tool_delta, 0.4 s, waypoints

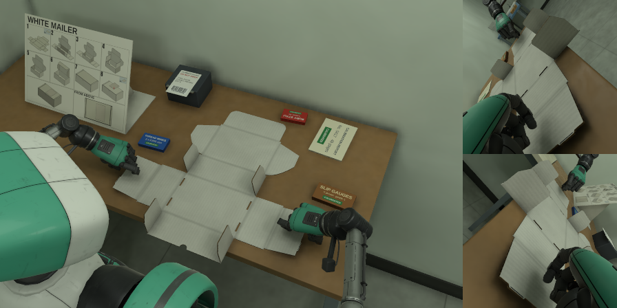R 116 1076 633, -1 96 27, -89 -13 43, 28, tips 16 17 107, 16 76 108, 6 44 74, -10 40 66, -21 39 60. L -369 1075 863, 23 96 16, -89 15 42, 28, tips 16 -17 106, 16 -76 108, 6 -43 74, -10 -40 66, -22 -39 60. Base. Camera 1094, -4 76 65, 100 6 0

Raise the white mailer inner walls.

R504505514500500500499t500500500i500500500m499500501l500499499 L505494514500500500499t500500500i500500499m500500499l500500500 B500500500
